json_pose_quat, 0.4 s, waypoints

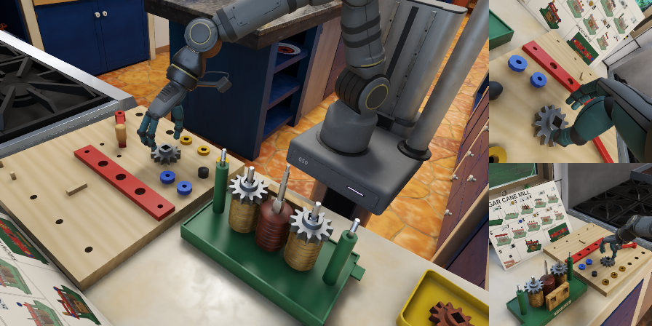R 501 -207 73, 0 0 -100, 100 -4 0, 46, tips 13 10 105, 18 69 105, 3 69 105. Base. Camera 846 267 471, -63 -48 -61, -67 74 11
{"arm": {"position": [0.501, -0.207, 0.073], "rotation": [0.000, 0.722, 0.691, 0.001], "gripper": 0.046, "thumb": [0.013, 0.010, 0.105], "index": [0.018, 0.069, 0.105], "middle": [0.003, 0.069, 0.105]}, "base": [0.000, 0.000, 0.000]}

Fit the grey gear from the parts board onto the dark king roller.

{"arm": {"position": [0.501, -0.207, 0.065], "rotation": [0.001, 0.722, 0.692, 0.001], "middle": [0.003, 0.070, 0.106]}}
